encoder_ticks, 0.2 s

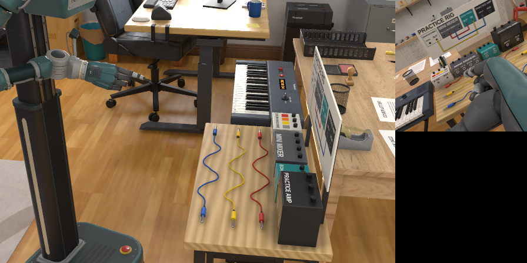R joints -29 31 -68 126 91 45 -33, 187 105 242, 38 82 -42, 92 -35 15, 72, tips 15 -12 123, 16 105 124, 6 43 74, -10 40 66, -22 39 60. Torso joints 857. Base. Camera 925 -1117 832, -33 81 -49, 92 39 2
1722,2402,1271,3477,3085,2562,1673,72,15,-12,123,16,105,124,6,43,74,-10,40,66,-22,39,60,857,0,0,2048

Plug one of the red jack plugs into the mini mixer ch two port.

1718,2406,1268,3477,3075,2565,1680,72,15,-12,123,16,106,124,6,43,74,-10,40,66,-21,39,59,857,39,31,2116
